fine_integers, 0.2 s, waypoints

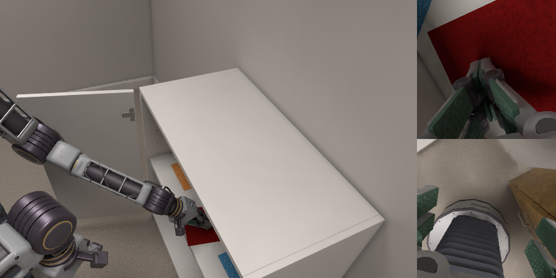R 506 23 795, 0 0 -100, 0 -100 0, 112. L 642 474 468, 59 39 -71, -60 -38 -70, 0. Camera 813 -171 1480, -20 71 -68, 94 34 7
50636,2320,79513,31400,5,-32,11192,64205,47365,46826,-21160,11525,-4609,0

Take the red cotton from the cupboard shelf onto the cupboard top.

50661,2339,79486,31409,4,-11,11200,61972,45506,46719,-21607,10503,-4180,0
